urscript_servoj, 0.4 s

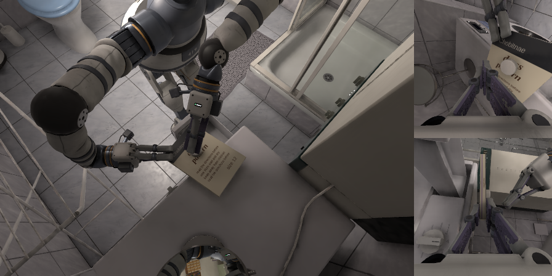R joints 158 40 -51 123 74 -104 -100, 319 -322 37, 69 72 0, -8 8 99, 11. L joints 149 -8 77 92 -92 -33 142, 375 -268 115, 34 -68 -65, -29 58 -76, 0. Torso joints 380. Camera 539 -371 669, -26 25 -93, 71 70 -1
servoj([2.7495, 0.7059, -0.8848, 2.1499, 1.2842, -1.8176, -1.7444]) # right
rq_move(231) # right
servoj([2.5940, -0.1438, 1.3374, 1.6050, -1.5999, -0.5729, 2.4752]) # left
rq_move(255) # left
set_torso([0.380])

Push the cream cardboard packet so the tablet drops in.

servoj([2.7569, 0.7219, -0.8816, 2.1025, 1.2361, -1.8271, -1.8065]) # right
rq_move(255) # right
servoj([2.5366, -0.1909, 1.3334, 1.5263, -1.5384, -0.5710, 2.3485]) # left
